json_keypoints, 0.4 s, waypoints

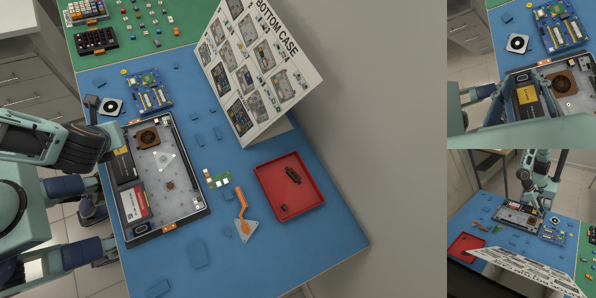R 334 87 40, 3 54 -84, 100 -8 -1, 49. Camera 451 -280 632, 24 30 -92, 89 -45 8
{"arm": {"points": [330.6, 22.3, 141.0, 299.8, 89.5, 40.3, 368.9, 83.9, 39.4]}}

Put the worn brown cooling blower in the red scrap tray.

{"arm": {"points": [330.7, 22.1, 150.3, 300.1, 89.4, 49.6, 369.1, 83.8, 48.7]}}
